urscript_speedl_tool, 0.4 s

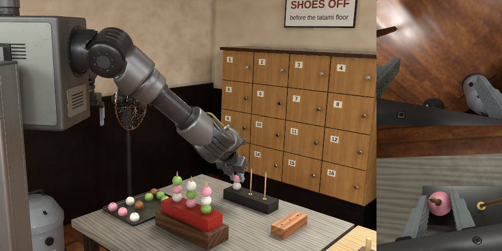R 198 568 1556, 32 80 51, 85 0 -52, 31. L -410 381 1693, 0 100 0, -99 0 15, 110. Camera 658, 0 23 97, 100 -1 0

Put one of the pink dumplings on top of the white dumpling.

speedl(in_tool([-0.002, -0.001, 0.004, 0.00, -0.01, 0.00]), a=5) # right
rq_move(151) # right
speedl(in_tool([0.000, 0.000, 0.000, 0.00, 0.00, 0.00]), a=5) # left
rq_move(0) # left
